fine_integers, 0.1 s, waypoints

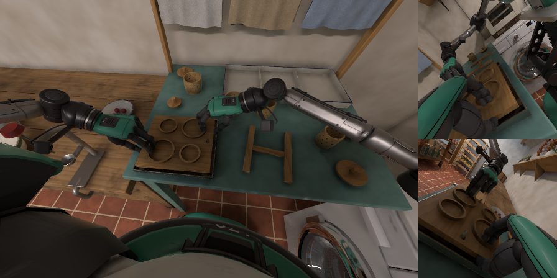R 404 99 39, -6 34 -94, -14 93 34, 27, tips 15 25 124, 24 67 125, 6 68 125, -10 43 56, -22 41 51. L 279 276 40, 4 -34 -94, -14 93 -34, 27, tips 15 -26 124, 23 -68 125, 6 -68 126, -10 -43 56, -22 -42 51. Base. Head 14 52. Camera 110 19 432, 53 15 -83, 25 -97 -2
40433,9943,3948,2279,-30507,-5412,2705,1524,2548,12426,2387,6691,12540,598,6814,12513,-995,4307,5594,-2172,4129,5073,27913,27579,3978,-2315,30713,-5350,2664,1501,-2610,12390,2299,-6770,12500,639,-6778,12567,-1003,-4286,5591,-2203,-4205,5076,0,0,0,2503,9001

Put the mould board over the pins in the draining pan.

40465,9880,3566,2085,-30588,-5416,1224,1718,4846,11711,2270,5510,12147,584,5793,12119,-1007,4334,5575,-2133,4130,5072,27883,27569,3472,-2340,30710,-5392,1237,1829,-4809,11689,2237,-5761,12230,529,-5544,12118,-1015,-4311,5585,-2152,-4163,5090,3,-58,-3,2376,8944
